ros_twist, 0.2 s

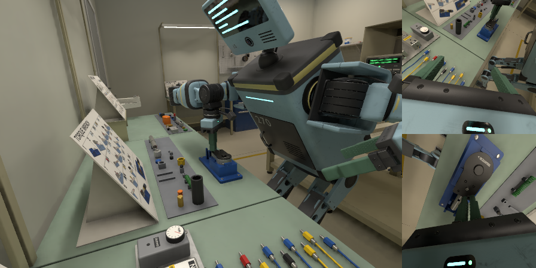R 347 -48 88, 0 -1 -100, 71 71 -1, 6. L 274 405 195, 34 -75 -58, -91 -41 0, 110. Base. Camera 631 651 368, -31 -91 -28, -94 34 -6

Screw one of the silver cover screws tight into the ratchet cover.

right_twist: {linear: {x: -0.002, y: -0.004, z: 0.000}, angular: {x: 0.00, y: -0.01, z: -1.75}}
right_gripper: {position: 0.000}
left_twist: {linear: {x: 0.000, y: 0.000, z: 0.000}, angular: {x: 0.00, y: 0.00, z: 0.00}}
left_gripper: {position: 0.110}
cmd_vel: {linear: {x: 0.000, y: 0.000}, angular: {z: 0.00}}
